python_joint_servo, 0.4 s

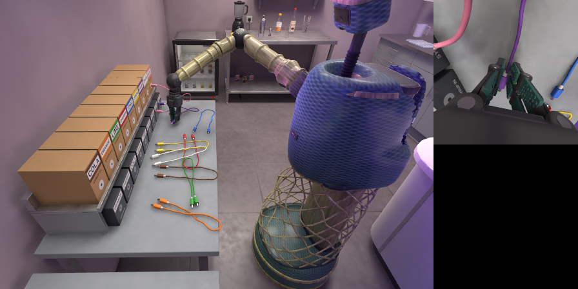R joints 126 62 37 98 -72 -62 -35, 736 -481 888, 7 11 -99, -86 50 0, 15. Torso joints 614. Base. Camera 675 780 1637, -12 -78 -61, -99 15 1
arm.servo_j([2.193, 1.082, 0.645, 1.719, -1.258, -1.078, -0.616])
arm.gripper.move(0.015)
torso.move(0.614)
base.move(0.000, 0.000, 0.000)

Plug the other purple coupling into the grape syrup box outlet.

arm.servo_j([2.393, 1.097, 0.622, 1.845, -1.271, -1.196, -0.125])
arm.gripper.move(0.000)
